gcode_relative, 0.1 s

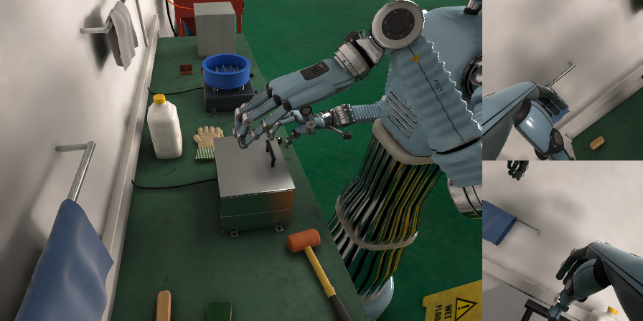R 439 -62 284, 62 22 -75, 77 0 64, 56, tips 16 53 128, 25 125 127, 6 125 127, -11 126 122, -27 129 107. L 547 242 554, 0 0 -100, -100 0 0, 108, tips 16 -23 126, 25 -155 127, 6 -155 127, -11 -156 122, -28 -156 103. Camera 681 676 887, -11 -73 -67, -99 15 0

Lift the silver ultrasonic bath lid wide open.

T1 G91 G1 X0.2 Y1.3 Z-1.0
T2 G91 G1 X-0.2 Y0.4 Z0.0
